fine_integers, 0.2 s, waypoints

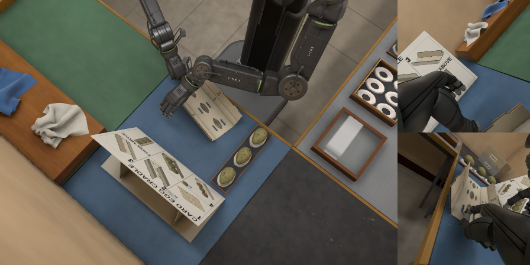R 397 -102 7, 1 3 -100, 36 93 3, 0, tips 28 66 79, 24 93 102, 5 34 54, -8 32 49, -18 31 46. L 530 -27 82, 20 -4 -98, -96 21 -20, 61, tips 12 -2 104, 18 -76 105, 3 -76 105, -11 -76 102, -23 -77 91. Base. Camera 890 391 1419, -24 -20 -95, -64 77 1
39652,-10182,750,5691,30886,463,0,2756,6574,7942,2445,9253,10236,470,3357,5376,-820,3194,4903,-1829,3142,4561,53013,-2659,8164,-18810,23390,-2375,6053,1239,-243,10423,1762,-7558,10490,330,-7555,10548,-1065,-7579,10198,-2309,-7747,9066,0,0,0

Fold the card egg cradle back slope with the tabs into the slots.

39469,-10300,138,5596,30924,91,0,2801,6612,7969,2439,8341,10536,494,3295,5423,-826,3126,4888,-1831,3161,4525,53086,-2717,7479,-18931,23487,-2205,6070,1210,-253,10425,1758,-7591,10452,291,-7549,10479,-1066,-7596,10198,-2307,-7733,9071,18,-4,0
